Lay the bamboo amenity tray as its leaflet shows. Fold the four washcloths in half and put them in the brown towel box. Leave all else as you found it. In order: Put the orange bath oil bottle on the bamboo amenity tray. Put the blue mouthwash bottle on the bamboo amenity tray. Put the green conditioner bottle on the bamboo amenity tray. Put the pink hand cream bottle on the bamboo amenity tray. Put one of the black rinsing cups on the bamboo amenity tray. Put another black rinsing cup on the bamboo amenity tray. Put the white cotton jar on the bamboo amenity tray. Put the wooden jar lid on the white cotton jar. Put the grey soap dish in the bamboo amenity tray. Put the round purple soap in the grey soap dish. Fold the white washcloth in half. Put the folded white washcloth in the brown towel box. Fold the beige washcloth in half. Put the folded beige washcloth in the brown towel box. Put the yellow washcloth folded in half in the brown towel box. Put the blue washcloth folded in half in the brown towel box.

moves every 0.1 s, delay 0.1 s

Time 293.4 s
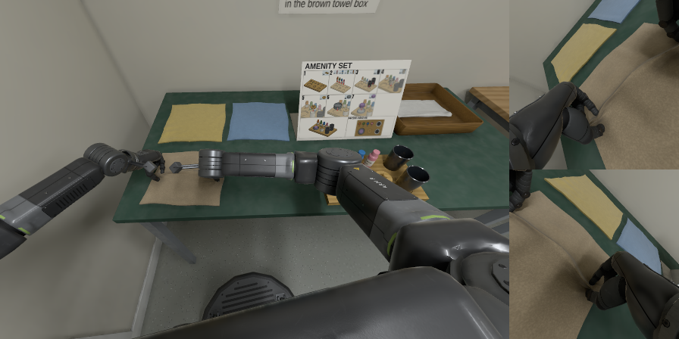C553 R468647353500600497488503599002t514533624i517554623m506545563r490542556l478542551e549592320 L414647357500600498479498402010t514475624i516444623m507456564r490459557l478459552e380585263 E488552

Lr500499499
Lt501487497i500504499r500499499
Li501504499
Lt502488497r499499499
hold
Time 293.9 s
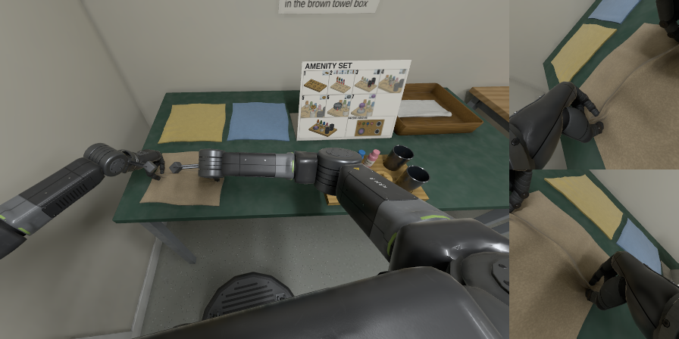C553 R468647353500600497488503599002t514533624i517554623m506545563r490542556l478542551e549592320 L414647357500600498479498402005t515471624i517446623m507455563r490457556l478458551e380585263 E488552

Rt502513497i501495499 Lt502487497i501505498
Rt502516495i501493497 Lt502485496i501508497
R503503503i501492497r500501500 Lt502484496
Rt502517495i501492497
R502502503 Li501507498
L501502502i501508497
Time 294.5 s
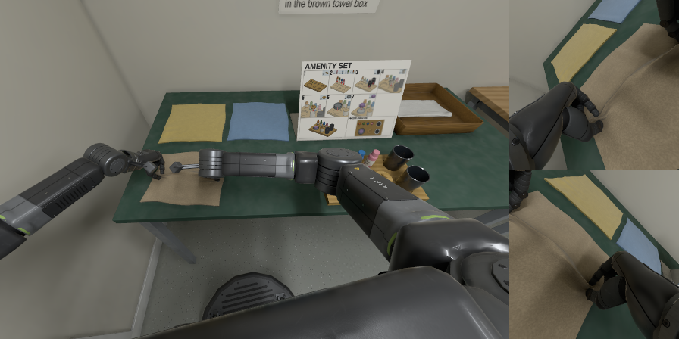C553 R468647353500600497488503599000t515535624i517553623m506545563r490543556l478542551e550592320 L414647357500600498479498402003t515469624i517448623m507455563r489457556l478458551e380585262 E488552

R502503502i501491497 Lt502484495
L501502501i502508497
Rt502516495
hold
Li501509497
hold
Ri502490496 Lt501484495
Li501509496
R502502502 L502501501t502483495
R502500502 L502499501
R502498502 L501497501
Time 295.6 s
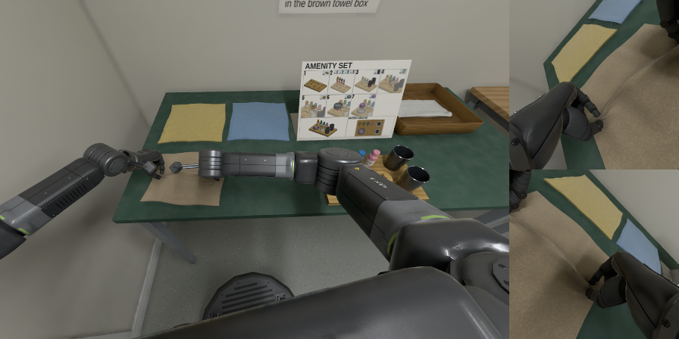C553 R468647353500600497488503599000t515535624i517553624m506545563r490543556l478542551e550592320 L414647357500600498479499402002t515469624i517449623m507455563r489457556l478458551e380585262 E488552

R501495501 L501494501
R501492501 L501490500
R501489499 L501487499
R502486498 L501486498
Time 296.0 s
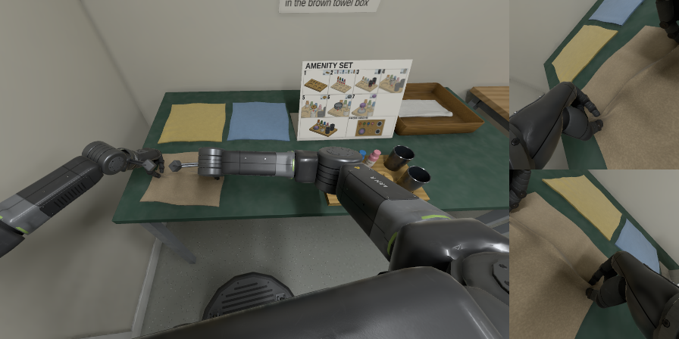C553 R468645353500600497489503599000t515535624i517553624m506545563r490543556l478542551e550592319 L415645357500600498479499402001t515467624i517448624m507455563r489457556l478458551e380584261 E488552

R502485498 L501486499
R502483499 L501484500
R502481499 L501482499
R502479499 L500479498
